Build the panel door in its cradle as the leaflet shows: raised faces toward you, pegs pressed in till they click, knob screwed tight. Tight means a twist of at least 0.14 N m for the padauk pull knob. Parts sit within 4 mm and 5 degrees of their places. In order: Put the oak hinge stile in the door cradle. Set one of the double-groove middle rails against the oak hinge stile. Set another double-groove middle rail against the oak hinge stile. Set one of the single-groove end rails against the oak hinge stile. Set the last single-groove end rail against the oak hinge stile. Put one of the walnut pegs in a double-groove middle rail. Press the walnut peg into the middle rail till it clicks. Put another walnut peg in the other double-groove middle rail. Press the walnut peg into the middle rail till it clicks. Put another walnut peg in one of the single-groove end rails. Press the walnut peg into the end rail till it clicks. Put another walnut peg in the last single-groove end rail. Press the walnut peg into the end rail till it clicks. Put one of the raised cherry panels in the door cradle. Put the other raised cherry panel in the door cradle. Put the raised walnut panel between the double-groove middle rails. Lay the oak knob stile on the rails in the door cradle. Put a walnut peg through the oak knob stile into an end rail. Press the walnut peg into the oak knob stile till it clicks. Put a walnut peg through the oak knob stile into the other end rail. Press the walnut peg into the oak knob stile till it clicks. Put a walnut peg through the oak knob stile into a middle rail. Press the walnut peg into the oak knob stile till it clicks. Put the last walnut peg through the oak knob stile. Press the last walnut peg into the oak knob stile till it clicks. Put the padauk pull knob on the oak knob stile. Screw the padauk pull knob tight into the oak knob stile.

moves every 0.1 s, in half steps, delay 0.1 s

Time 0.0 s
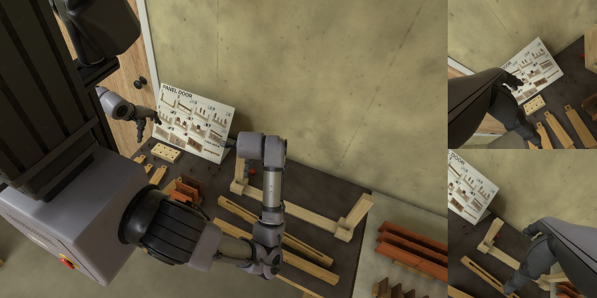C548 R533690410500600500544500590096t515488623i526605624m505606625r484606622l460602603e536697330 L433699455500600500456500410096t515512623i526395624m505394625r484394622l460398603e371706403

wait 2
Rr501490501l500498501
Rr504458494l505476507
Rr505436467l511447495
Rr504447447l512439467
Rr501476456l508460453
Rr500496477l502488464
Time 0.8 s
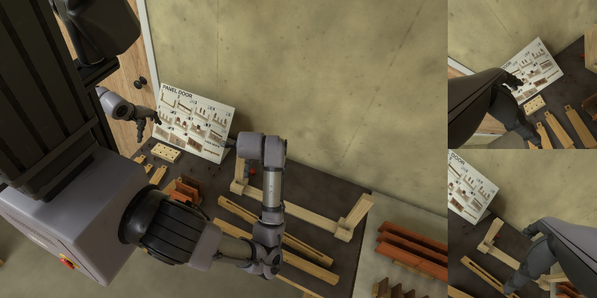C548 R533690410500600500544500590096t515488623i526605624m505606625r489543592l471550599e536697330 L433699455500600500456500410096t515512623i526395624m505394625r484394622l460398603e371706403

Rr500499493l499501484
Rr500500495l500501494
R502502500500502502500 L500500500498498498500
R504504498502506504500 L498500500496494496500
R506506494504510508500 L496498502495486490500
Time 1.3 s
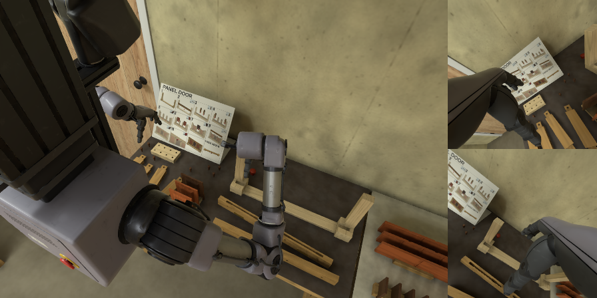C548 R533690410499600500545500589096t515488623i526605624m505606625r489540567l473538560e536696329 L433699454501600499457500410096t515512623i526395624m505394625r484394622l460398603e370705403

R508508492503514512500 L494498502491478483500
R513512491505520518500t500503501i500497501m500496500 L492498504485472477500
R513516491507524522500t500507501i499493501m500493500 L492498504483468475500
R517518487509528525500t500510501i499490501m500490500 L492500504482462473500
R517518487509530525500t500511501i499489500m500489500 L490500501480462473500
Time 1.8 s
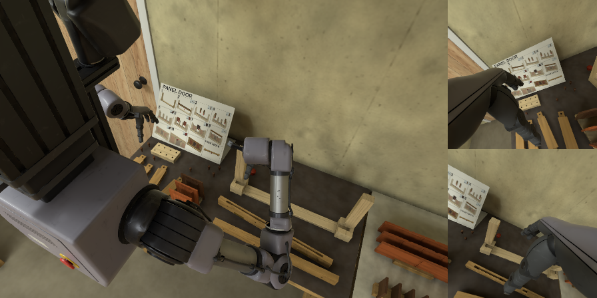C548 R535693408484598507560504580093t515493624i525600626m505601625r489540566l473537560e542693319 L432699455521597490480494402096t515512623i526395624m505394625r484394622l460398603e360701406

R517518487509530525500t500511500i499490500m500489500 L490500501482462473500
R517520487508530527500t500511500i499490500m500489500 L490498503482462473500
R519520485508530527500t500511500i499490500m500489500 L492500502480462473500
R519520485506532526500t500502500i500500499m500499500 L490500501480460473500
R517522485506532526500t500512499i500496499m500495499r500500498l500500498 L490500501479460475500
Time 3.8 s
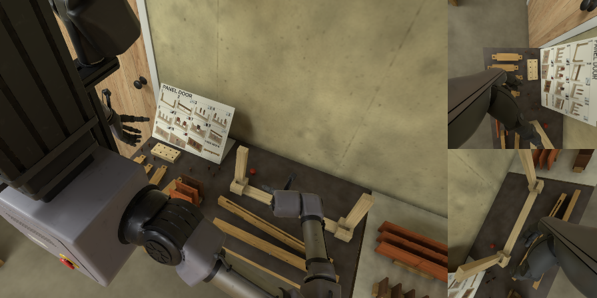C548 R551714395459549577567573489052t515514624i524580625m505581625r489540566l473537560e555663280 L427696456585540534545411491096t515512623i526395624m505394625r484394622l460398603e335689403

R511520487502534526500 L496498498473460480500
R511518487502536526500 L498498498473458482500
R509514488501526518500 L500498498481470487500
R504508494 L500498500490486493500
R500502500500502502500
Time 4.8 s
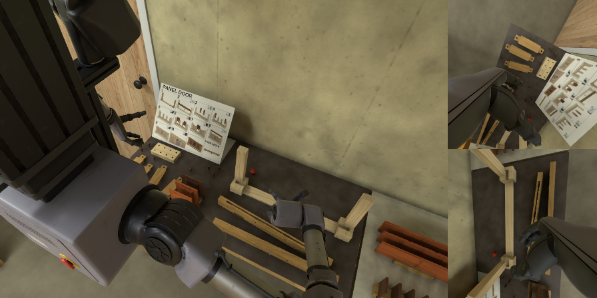C548 R554719392475539589542587474052t515514624i524580625m505581625r489540566l473537560e554662278 L425695456575538554527407526096t515512623i526395624m505394625r484394622l460398603e336690404

R509520486502536526500 L500496498471458484500
R511518487502536526500 L498498498471458484500
R511518489502536526500 L498496500471456484500
R509520488502536526500 L498494500471456484500
R511518489502536526500 L500494500471458486500
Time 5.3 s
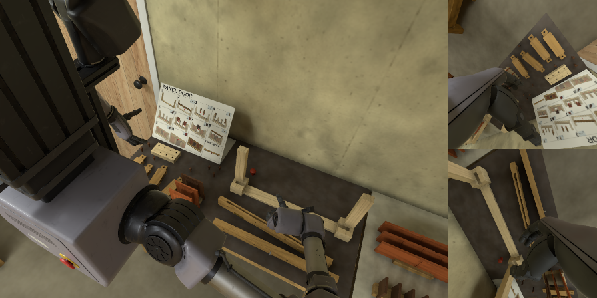C548 R558723389497533594511594468052t515514624i524580625m505581625r489540566l473537560e553662276 L424695457557544569498416555096t515512623i526395624m505394625r484394622l460398603e340692406

R511518489502536526500 L500496500471458486500
R509518488503534524500 L500496502473458486500
R509518490503536524500 L498494502471458486500
R511516491502536526500 L500494502471460488500
R511516491500536526500 L500494504471458488500
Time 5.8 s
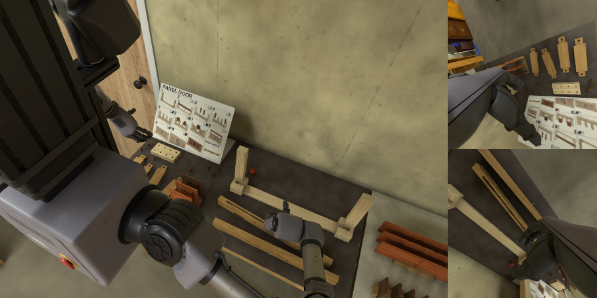C548 R562729385524533591474593474052t515514624i524580625m505581625r489540566l473537560e551665275 L423694457532561573459439568096t515512623i526395624m505394625r484394622l460398603e345692410

R511516491501536524500 L500494504469458488500
R508518492503536524500 L498494504469458488500
R511518491502536526500 L498494504469458488500
R511516491503536524500 L498494504469458490500
R510514493503536524500 L498496506469458490500
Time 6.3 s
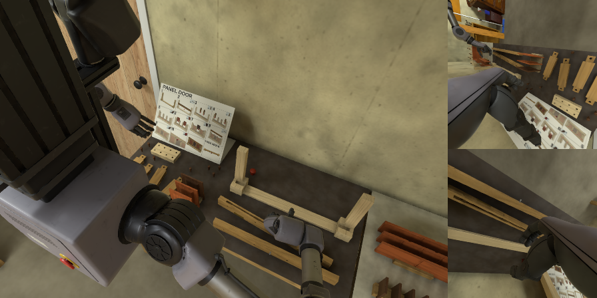C548 R565733383543539581448584488052t515514624i524580625m505581625r489540566l473537560e549668274 L422693457514577563430462561096t515512623i526395624m505394625r484394622l460398603e348691413

R510516493503536524500 L498494506467458490500
R513516491503536524500 L498496506467458490500
R512516493503538524500 L498496506467456490500
R510516493503538524500 L496496506466458492500
R510516493503536524500 L496494508466458492500
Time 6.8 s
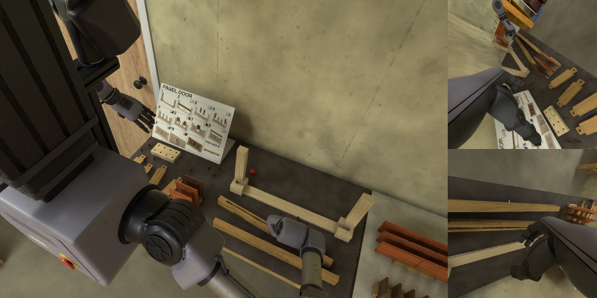C548 R569738380559549564430570512052t515514624i524580625m505581625r489540566l473537560e547671275 L421692458501592538408486536096t515512623i526395624m505394625r484394622l460398603e349690416

R512514493503534522500 L496496506466458492500
R510512495503530520500 L496496506468460492500
R508512494501526516500 L496496506472466494500
R508508496501520512500 L498498506478474495500
R506506496502514508500 L498500504486482497500
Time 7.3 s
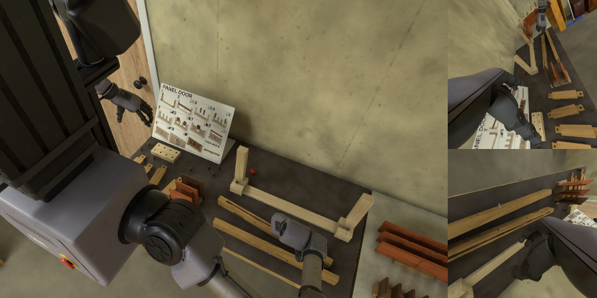C548 R572742377565560546424555536052t515514624i524580625m505581625r489540566l473537560e546674275 L419691459498600508400498502096t515512623i526395624m505394625r484394622l460398603e347687417

R502504498500508506500 L498500500492492500500
L500500500
hold
hold
hold
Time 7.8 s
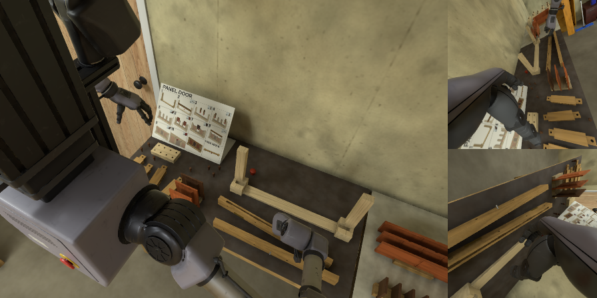C548 R573743377565563542424551541052t515514624i524580625m505581625r489540566l473537560e545674276 L419691459499600500400499494096t515512623i526395624m505394625r484394622l460398603e347687418

B502505500
B506516500
R498500502 B511530500
B515543500
B517549500
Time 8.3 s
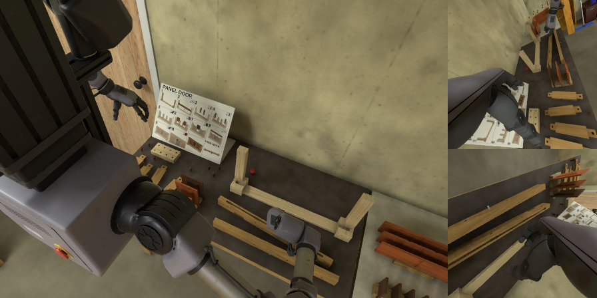C548 R566743383565563542424551541052t515514624i524580625m505581625r489540566l473537560e541674281 L413691466499600500400499494096t515512623i526395624m505394625r484394622l460398603e342687423

B518550500
B516544500
B513533500
B508519500
hold
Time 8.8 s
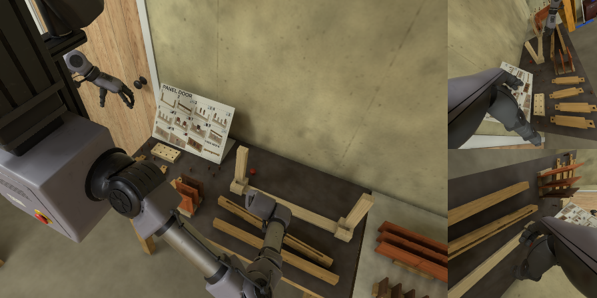C548 R548743402565563542424551541052t515514624i524580625m505581625r489540566l473537560e522674301 L395691484499600500400499494096t515512623i526395624m505394625r484394622l460398603e323687443

hold
hold
L498500502500498500500
hold
hold
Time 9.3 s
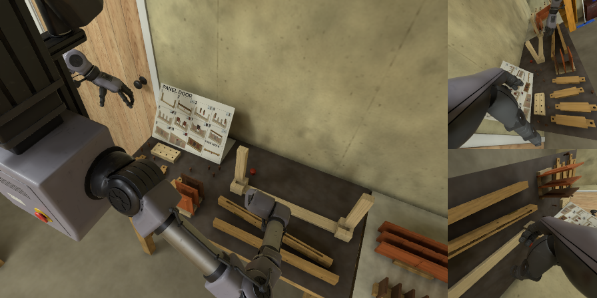C548 R549743401565563542424551541052t515514624i524580625m505581625r489540566l473537560e522674300 L396691483499600500400499493096t515512623i526395624m505394625r484394622l460398603e323687442

hold
R502502500500504502500
R504504498502510506500
R506508496503520512500
R508510492503528516500
R512514493503536520500
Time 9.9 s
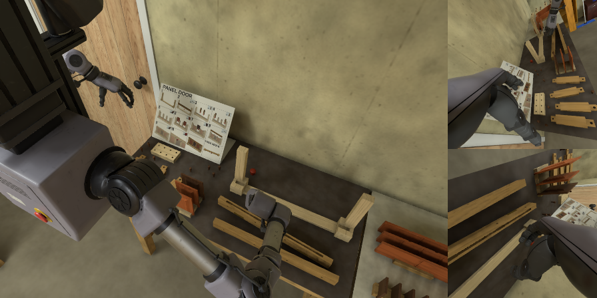C548 R550744401565566537426547548052t515514624i524580625m505581625r489540566l473537560e522675301 L395691484499600500400499493096t515512623i526395624m505394625r484394622l460398603e323687442

R517516491505542524500
R517518491506544526500
R519518489504544526500
R519518491506544526500
R519518491507544524500
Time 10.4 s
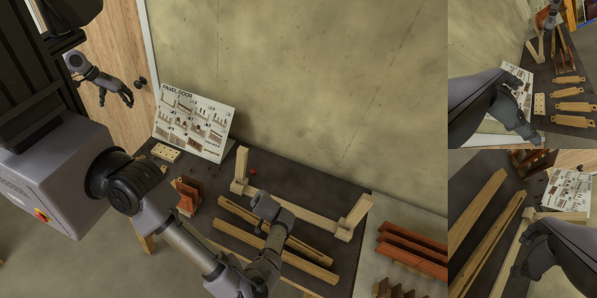C548 R554749397559579516441528576052t515514624i524580625m505581625r489540566l473537560e521677302 L395691484499600500400499493096t515512623i526395624m505394625r484394622l460398603e323687442

R519520489507546524500
R519520489507546524500
R519520489509544525500
R519518489509544523500
R519518487509546523500
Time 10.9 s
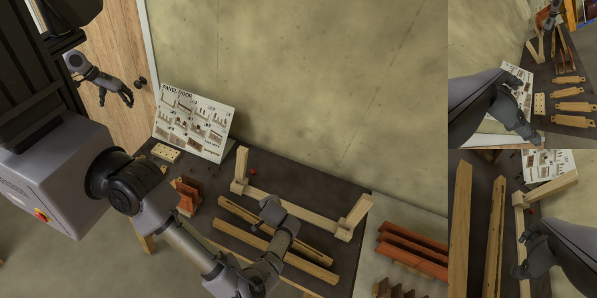C548 R559756394539592499478510597052t515514624i524580625m505581625r489540566l473537560e519679303 L395691484499600500400499493096t515512623i526395624m505394625r484394622l460398603e323687442

R521520487509546523500
R521520489511544523500
R519520489511544523500
R521520487511544521500
R521520485511544521500
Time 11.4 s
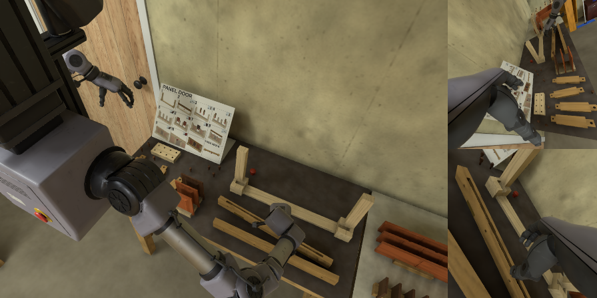C548 R563761390519598496516501599052t515514624i524580625m505581625r489540566l473537560e518681304 L395691484499600500400499493096t515512623i526395624m505394625r484394622l460398603e323687442

R517518487511540519500
R513516489509534515500
R508512492505524510500
R506506494504514504500
R504502498
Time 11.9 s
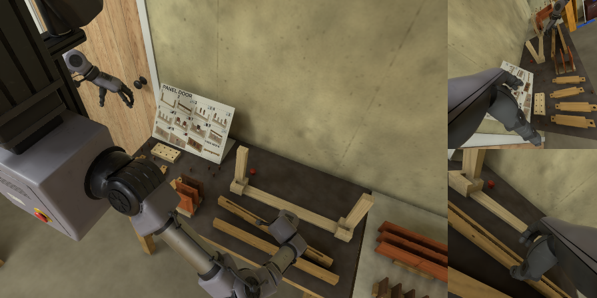C548 R566765387502600501548498588052t515514624i524580625m505581625r489540566l473537560e517683304 L395691484499600500400499493096t515512623i526395624m505394625r484394622l460398603e323687442

R502500498500500500500
R500500500
R500500500
hold
R500506500
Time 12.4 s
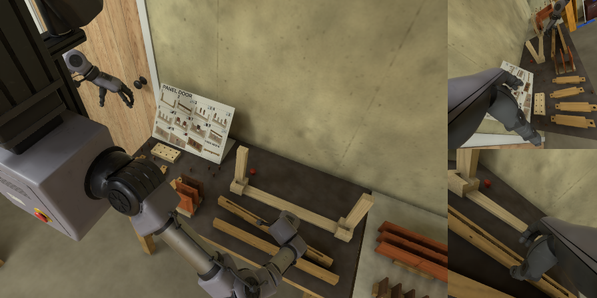C548 R567766387501600502550498586052t515514624i524580625m505581625r489540566l473537560e517683304 L395691484499600500400499493096t515512623i526395624m505394625r484394622l460398603e323687442

R500512500
R500522502
R500528502500502500500
R500530500
R500526498
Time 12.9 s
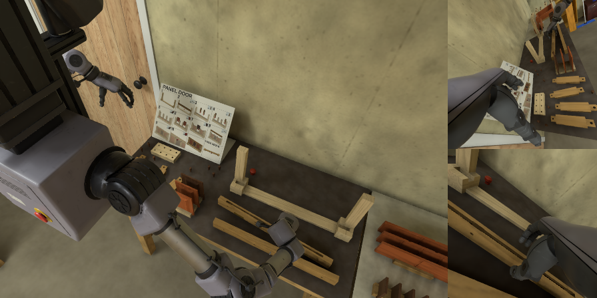C548 R567771387501600502551498586052t515514624i524580625m505581625r489540566l473537560e515687307 L395691484499600500400499493096t515512623i526395624m505394625r484394622l460398603e323687442

R502520500
R500512500
R500504500
hold
Rt500502500i500498500m500499500
Rt500505500i499495500m500495500
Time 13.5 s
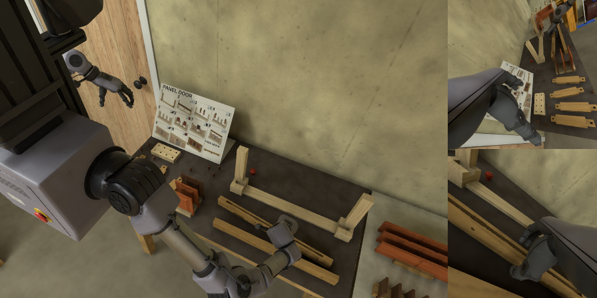C548 R567774387501600502551498586052t515514624i524580625m505581625r489540566l473537560e513690309 L395691484499600500400499493096t515512623i526395624m505394625r484394622l460398603e323687442

Rt500509500i499492500m500492500
Rt500511500i499490500m500489500
Rt500511500i499489500m500489500
Rt500510500i499489500m500489500
Rt500510500i499489500m500489500
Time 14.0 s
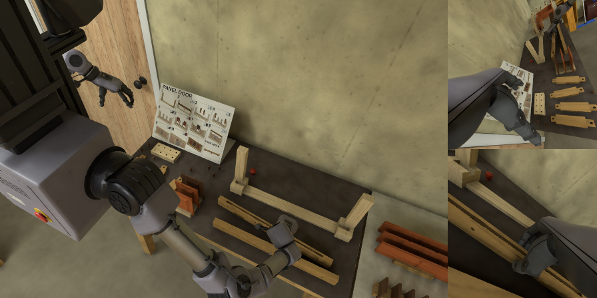C548 R567774387501600502551498586026t515526624i522567625m505568625r489540566l473537560e513690309 L395691484499600500400499493096t515512623i526395624m505394625r484394622l460398603e323687442

Rt500502499i500499500m500499500
Rt501515495i500494498m500494497r500500498l500500498
Rt503529487i499488494m500488493r500500497
Rt504534484i499483493m500484492l500500497
Rr500500497
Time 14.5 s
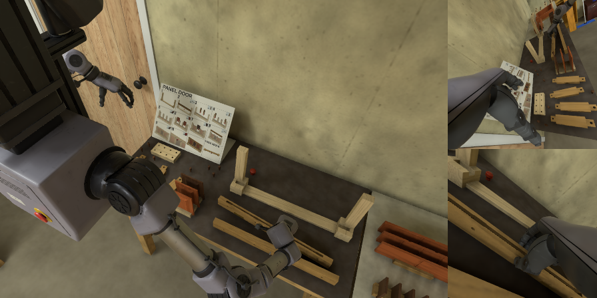C548 R567775387501600502551498586016t515532623i522564625m505563625r489540564l473537558e513690309 L395691484499600500400499493096t515512623i526395624m505394625r484394622l460398603e323687442

Rt504533485i498481493m500482492r500500497l500500498
Rl500500498
Rr500500497l500500498
hold
Rm500483492r500501497l500501498
hold
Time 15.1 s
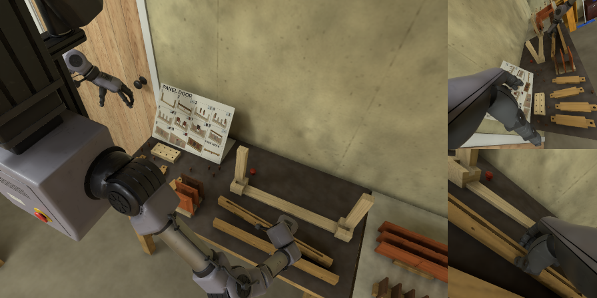C548 R567774387501600502551498586016t515532624i522563625m505563625r489540559l473538554e513690309 L395691484499600500400499493096t515512623i526395624m505394625r484394622l460398603e323687442

R502498500
Rr500501498l500501498
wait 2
R502492500t505533485r500502499l500501499
R502484502
R502470504
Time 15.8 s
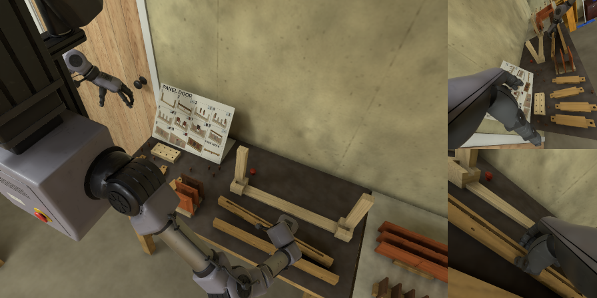C548 R567773387501600502551498586016t515532624i522563625m505563625r488543555l472540551e513689308 L395691484499600500400499493096t515512623i526395624m505394625r484394622l460398603e323687442

R503458510500498500500
R513450525498496500500
R519448543498496500500
R528450566500494500500
R533458578500492498500
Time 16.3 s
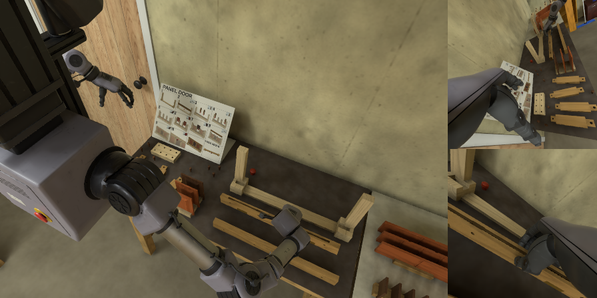C548 R570762394502600501548498587016t515532624i522563625m505563625r488543555l472540551e518685309 L395691484499600500400499493096t515512623i526395624m505394625r484394622l460398603e323687442

R535466584500492498500
R535474580500492498500
R530490564498492498500
R523500551500494498500
R516506537
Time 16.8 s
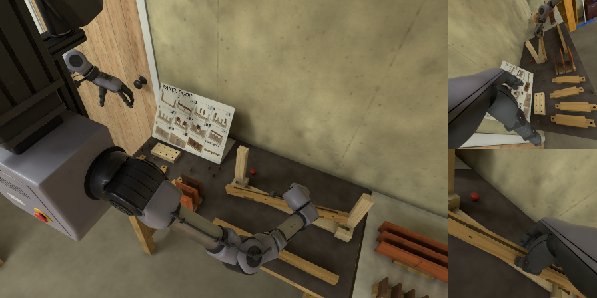C548 R580757415504600500541498591016t513532624i522562625m505563625r488543555l472540551e521690333 L395691484499600500400499493096t515512623i526395624m505394625r484394622l460398603e323687442

R511508525
R507508514t509534484i499484494
R504504506
R502500502
R502498502
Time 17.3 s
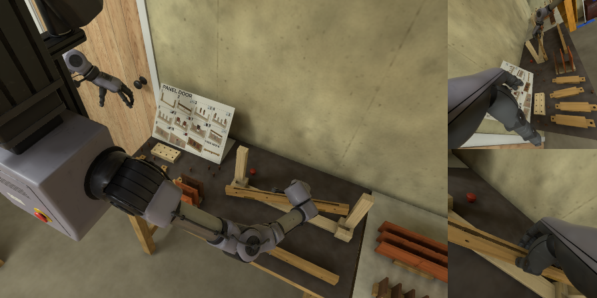C548 R581759419504600500541498591016t512532624i522562625m505564625r488543555l472540551e521691339 L395691483499600500400499493096t515512623i526395624m505394625r484394622l460398603e323687442

hold
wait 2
R504498502500506502500
R506500504500510504500t511534484m500481491
R506500508502510506500
R506502508502512508500
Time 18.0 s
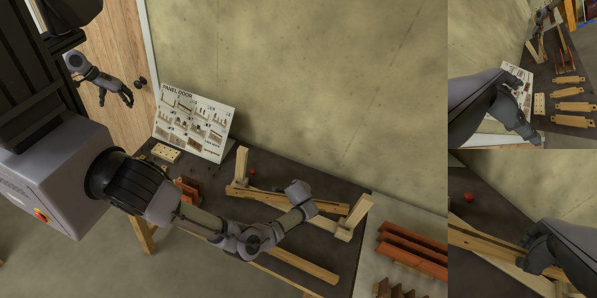C548 R582759419503600500543499590016t512532624i522561625m505564625r488543555l472540551e521691340 L395691483499600500400499493096t515512623i526395624m505394625r484394622l460398603e323687442

R504504506500510506500
R504506504500508502500
R502508500t513535483
R500508500
R500506502
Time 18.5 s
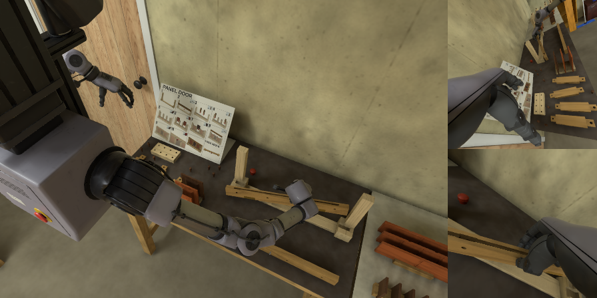C548 R582761420498600500549501587016t511531624i522561624m505564625r488543555l472540551e521691343 L395691483499600500400499493096t515512623i526395624m505394625r484394622l460398603e323687442

R498504504
R496502504t515535483m500480490
R494502504
R498504504502502502500
R500506504502502504500
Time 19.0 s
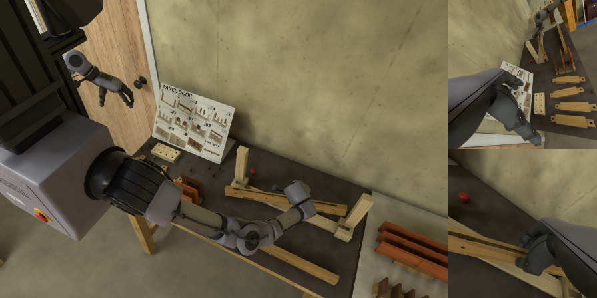C548 R581762421498600500548501587016t512531624i522560624m505564625r488543555l472540551e520691343 L395691483499600500400499493096t515512623i526395624m505394625r484394622l460398603e323687442

R502506502502502504500
R502506500502504504500
R504508500502504502500
R504508500
R504506500t515536482
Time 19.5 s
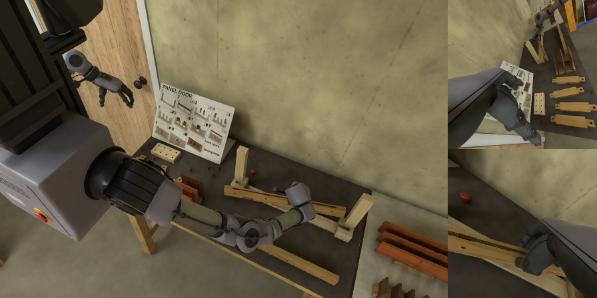C548 R581765421495600502548501588016t512531624i522560624m505564625r488543555l472540551e520691346 L395691483499600500400499493096t515512623i526395624m505394625r484394622l460398603e323687442

R504506498
hold
hold
hold
R502496498
R500494494
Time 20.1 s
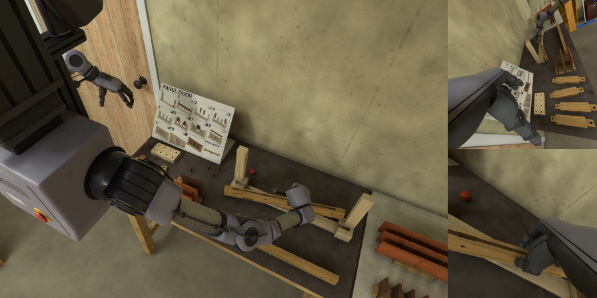C548 R582766420495600502548501588017t514531624i522560624m505564625r488543555l472540551e520691346 L395691483499600500400499493096t515512623i526395624m505394625r484394622l460398603e323687442

R497490488
R495486484
R491488479
R489490475
R490492471
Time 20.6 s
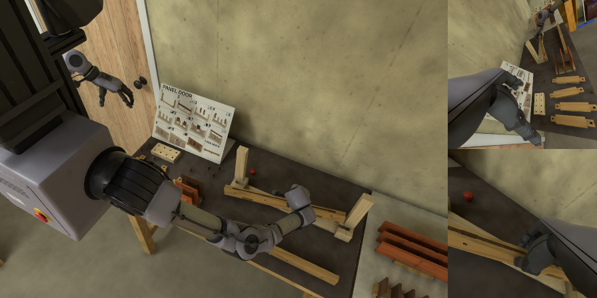C548 R580763416496600501548501588016t516531624i522561625m505563625r488543555l472540551e520691337 L395691484499600500400499493096t515512623i526395624m505394625r484394622l460398603e323687442

R490492471t511535483m500481490
R494490470
R498488470
R508480472t507535484
R514472475
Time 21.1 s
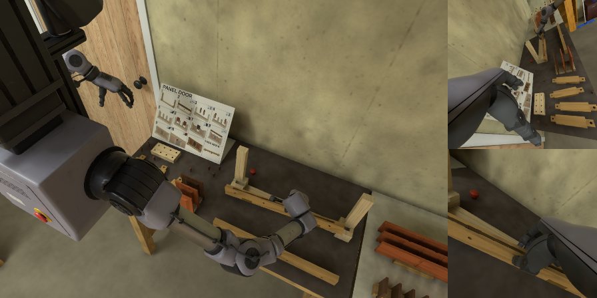C548 R577761408496600502549501587016t520531624i522562625m505562624r488543555l472540551e520690328 L395691483499600500400499493096t515512623i526395624m505394625r484394622l460398603e323687442

R518468475
R517468477
R513476483t504535484m500484492
R511484489
R506492494
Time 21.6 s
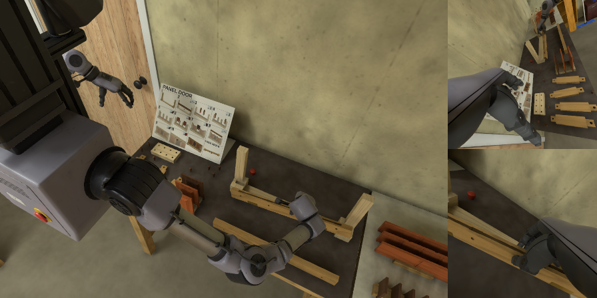C548 R581754402496600502549501587016t520531624i522562625m505561624r488543555l472540551e524684321 L395691483499600500400499493096t515512623i526395624m505394625r484394622l460398603e323687442

hold
Rt503535484
hold
R500500500
R502506498t502534484
R502514496
